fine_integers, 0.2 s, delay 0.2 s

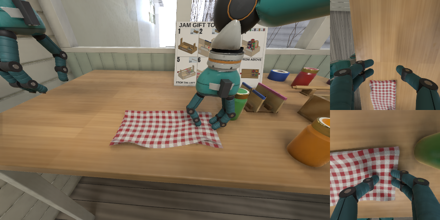R 437 -87 17, 1 0 -100, 4 -100 0, 25, tips 0 -22 145, 12 20 146, -12 21 146. L 420 296 131, 0 0 -100, 100 0 0, 49, tips 0 34 145, 12 -33 147, -12 -33 147. Base. Head 5 35. Camera 195 8 221, 82 7 -57, 9 -100 0
43734,-8714,1710,31395,554,88,2516,0,-2159,14517,1151,2032,14613,-1152,2103,14601,42021,29569,13091,-22199,-22182,13,4926,0,3361,14531,1152,-3275,14673,-1152,-3276,14669,0,0,0,865,6108

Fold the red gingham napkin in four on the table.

43730,-8720,1415,31388,553,-55,2304,0,-1985,14530,1152,1858,14698,-1152,1776,14683,42064,29573,13093,-22198,-22182,13,4939,0,3365,14535,1151,-3256,14676,-1152,-3306,14671,-2,1,0,861,6107
